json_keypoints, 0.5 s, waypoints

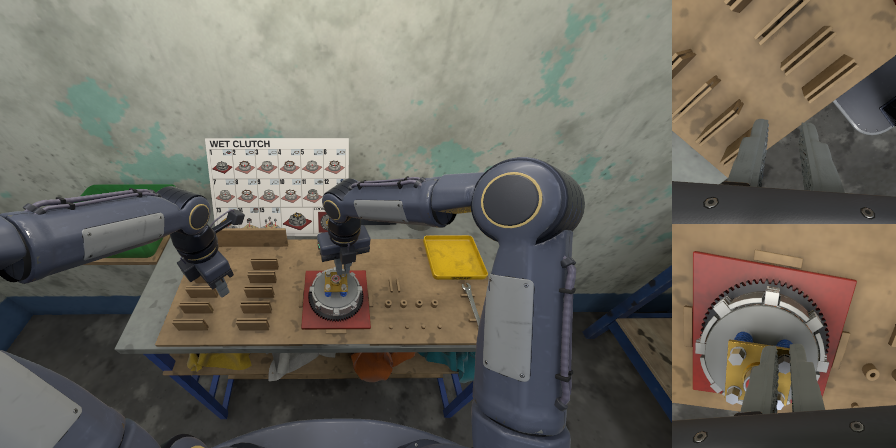R 492 -24 112, 0 0 -100, 25 -97 0, 9. L 413 246 164, 0 0 -100, -71 -70 0, 24. Base. Camera 54 0 723, 70 -1 -72, -1 -100 0
{"right": {"points": [491.8, -24.1, 232.3, 488.0, -9.8, 112.3, 495.1, -37.9, 112.3]}, "left": {"points": [412.7, 246.0, 283.6, 397.0, 230.7, 163.6, 428.3, 261.4, 163.6]}, "base": [0.0, 0.0, 0.000]}

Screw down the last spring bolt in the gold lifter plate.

{"right": {"points": [490.0, -30.3, 232.6, 496.5, -22.3, 112.6, 484.8, -38.5, 112.6]}, "left": {"points": [412.9, 245.6, 283.6, 397.1, 230.4, 163.6, 428.4, 261.2, 163.6]}, "base": [0.0, 0.1, 0.000]}
